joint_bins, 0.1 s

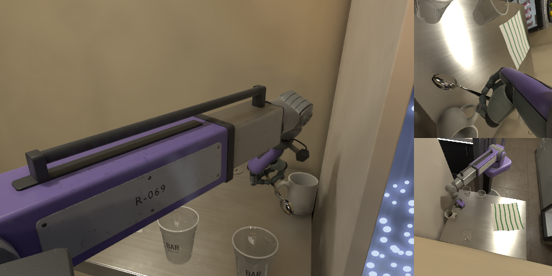R joints 72 92 132 22 -86 -141, 299 -603 105, 10 -54 -84, 50 75 -43, 0, tips 18 39 104, 20 54 103, 7 33 75, -8 29 68, -17 31 60. Torso joints 709. Camera -254 -112 526, 81 -44 -38, -47 -88 2

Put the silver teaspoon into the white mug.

129 129 122 130 139 134 0 128 128 128 128 128 128 128 128 128 128 128 128 128 128 128 128
